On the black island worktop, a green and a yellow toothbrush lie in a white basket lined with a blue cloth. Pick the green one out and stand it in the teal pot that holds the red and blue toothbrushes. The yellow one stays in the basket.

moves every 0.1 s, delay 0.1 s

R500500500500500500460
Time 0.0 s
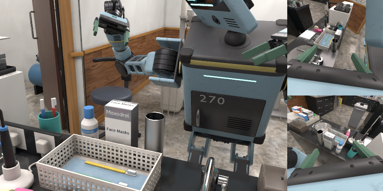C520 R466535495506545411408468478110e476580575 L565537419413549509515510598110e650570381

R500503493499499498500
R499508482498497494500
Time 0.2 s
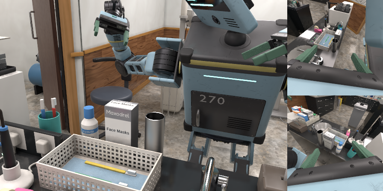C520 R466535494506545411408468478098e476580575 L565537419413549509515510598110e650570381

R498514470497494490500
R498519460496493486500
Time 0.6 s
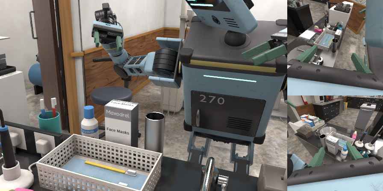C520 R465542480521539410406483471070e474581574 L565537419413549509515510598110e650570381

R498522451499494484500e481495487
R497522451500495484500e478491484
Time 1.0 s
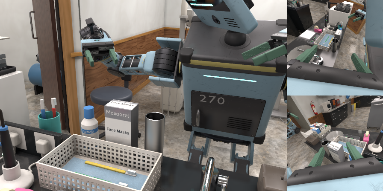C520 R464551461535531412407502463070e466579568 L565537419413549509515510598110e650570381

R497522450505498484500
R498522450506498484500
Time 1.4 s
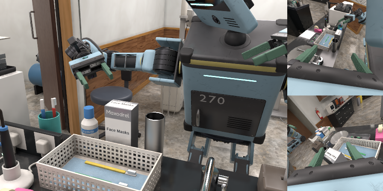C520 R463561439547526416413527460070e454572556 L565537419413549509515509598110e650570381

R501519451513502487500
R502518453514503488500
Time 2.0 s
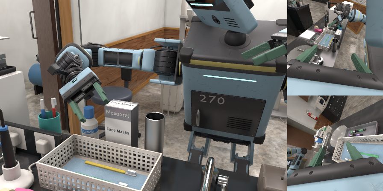C520 R464573408550538422424562482070e440559529 L565537419413549509515509598110e650570381

R507509476516510496500
R507508479516510498500e497485472 Le499500500
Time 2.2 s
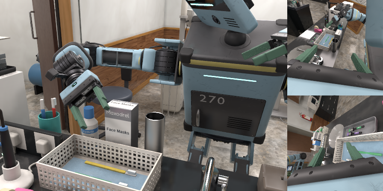C520 R465575403548544424425566491070e438557522 L565537419413549509515510598110e650570381

R507507483516511499500
R506505486516512500500
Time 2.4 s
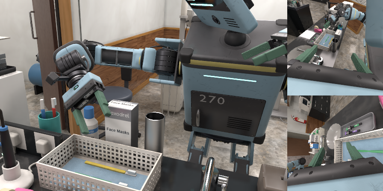C520 R467577398542554428427568508070e437554516 L565537419413549509515510598110e650570381

R507506489516512500500
R507505491515513501500
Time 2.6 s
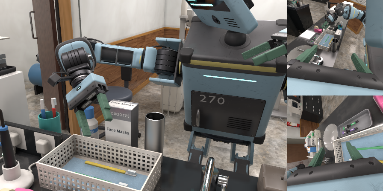C520 R469578395536563431428566523070e437551510 L565537419413549509515510598110e650570381

R506505493514513502500
R506505495514513502500
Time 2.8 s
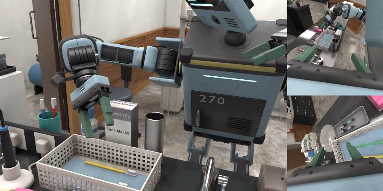C520 R471579393529571435431562537070e438547505 L565537419413549509515509598110e650570381

R506505497513514503500
R506504498513515504500
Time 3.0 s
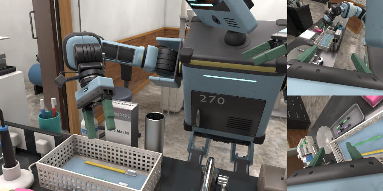C520 R472581392522578441434557550070e439544500 L565537419413549509515510598110e650570381

R505505499513515504500
R505505500512515504500
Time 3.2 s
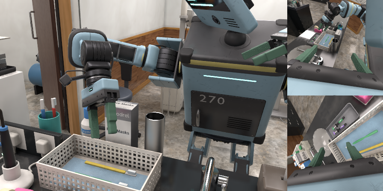C520 R473582392513584447439549562070e440540495 L565537419413549509515510598110e650570381

R504505500511515504500
R504505501510515505500
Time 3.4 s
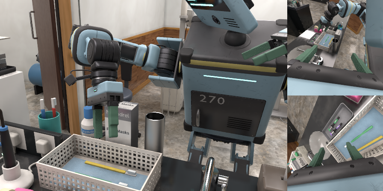C520 R475583392505588454445542573070e442537490 L565537419413549509515509598110e650570381

R504505502510515505500
R503505502510516505500
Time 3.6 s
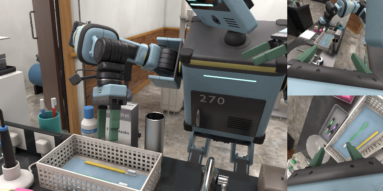C520 R475584392497592460453534581070e444533485 L565537419413549509515509598110e650570381

R502505503509516506500
R502505503509516506500
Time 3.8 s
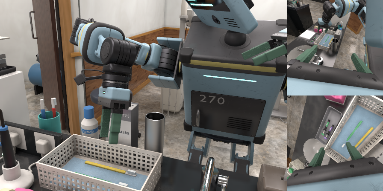C520 R476585392489594468462526589070e447531480 L565537419413549509515509598110e650570381

R502505503508516506500
R502506504507516507500
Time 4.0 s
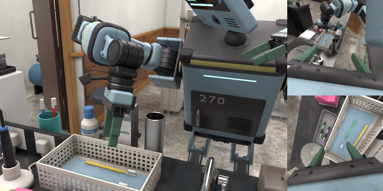C520 R477586393482595476472518594070e450528476 L565537419413549509515509598110e650570381

R502505504507517507500
R501505503507517507500
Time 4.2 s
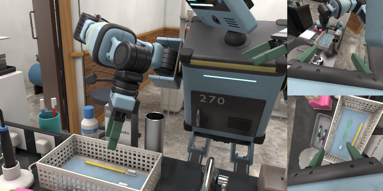C520 R477588394474595484483512598070e453526471 L565537419413549509515509598110e650570381

R500506503506516508500
R500506504505516508500
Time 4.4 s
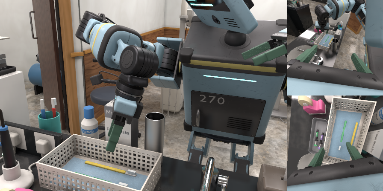C520 R477589395468594493496506600070e456525466 L565537419413549509515509598110e650570381

R500505504505517508500
R500505503504517508500
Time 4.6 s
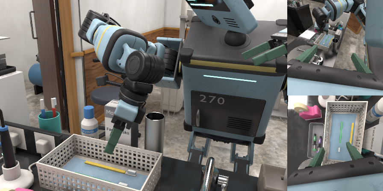C520 R477590395463593499504503600070e460524462 L565537419413549509515509598110e650570381

R500505503503515508500
R499504503503513508500
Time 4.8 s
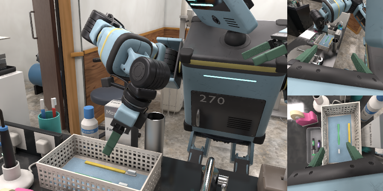C520 R477591396457590509520500598070e463524458 L565537419413549509515509598110e650570381

R499503502502511506500
R500502501501509505500
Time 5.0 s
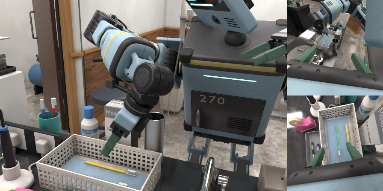C520 R477592397453587515529500596070e466524455 L565537419413549509515509598110e650570381

R500502501501506503500
hold
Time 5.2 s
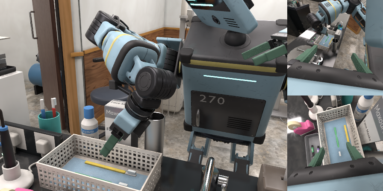C520 R477592397451586518534500594070e468525453 L565537419413549509515510598110e650570381

R500500500500500501500
hold
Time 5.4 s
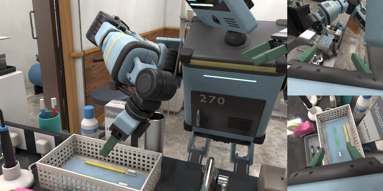C520 R477593397451585519536500593070e468525452 L565537419413549509515509598110e650570381

R500500500500500500466
R500508501500499499500
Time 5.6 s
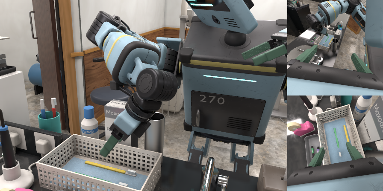C520 R477593397450585519536500593070e469525452 L565537419413549509515509598110e650570381

R501522502
R502535503500498499500
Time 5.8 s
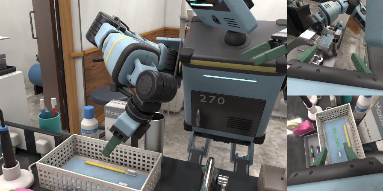C520 R477595397451585519535500594046e468525452 L566537419413549509515509598110e650570381

R502543502499498499500e498516493
R502543501499499499500
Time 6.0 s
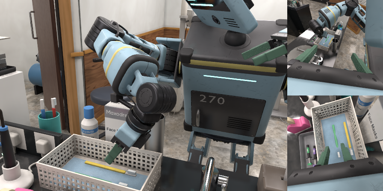C520 R478604398451585518534500594036e467529451 L565537419413549509515509598110e650570381

R501537500
R500530500
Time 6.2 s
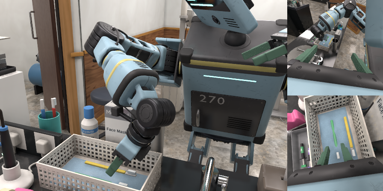C520 R478613398451586517534500594036e467532449 L565537419413549509515509598110e650570381

R500523500
R500513500
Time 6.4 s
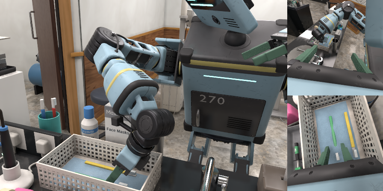C520 R478619398451586518534500594036e467536447 L565537419413549509515509598110e650570381

R500505500
hold
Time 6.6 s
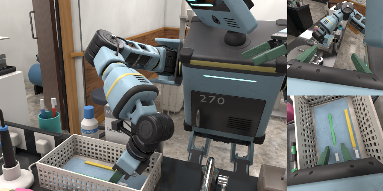C520 R478621398451586517534500594036e467538446 L565537419413549509515509598110e650570381

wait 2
R500501500
R500503500
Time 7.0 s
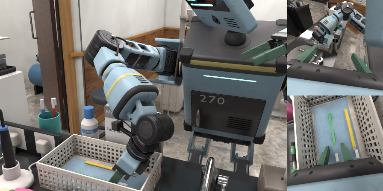C520 R478621398451586517534500594036e467538446 L565537419413549509515509598110e650570381

R500504500
R500504499
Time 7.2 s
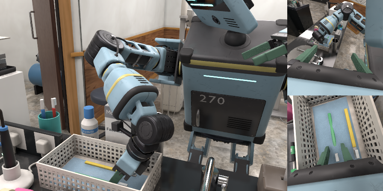C520 R478622398451586517534500594036e467538446 L565537419413549509515509598110e650570381

R500504499e496510500
R500505500e495511501
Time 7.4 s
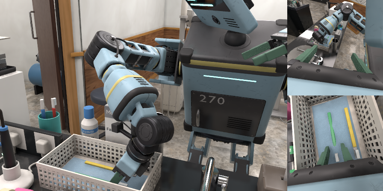C520 R478622398451586517534500594036e467539446 L565537419413549509515509598110e650570381

R499505500e497508500
R500500500e500500500
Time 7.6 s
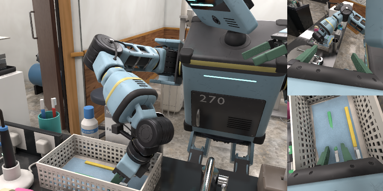C520 R478623398451586517534500594036e466541446 L566537419413549509515510598110e650570381

Re501497500
hold
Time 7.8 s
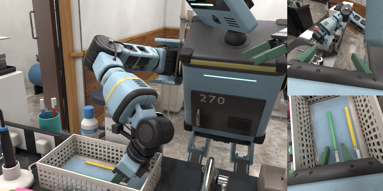C520 R478623398451586517534500594036e466542446 L566537419413549509515510598110e650570381

hold
hold
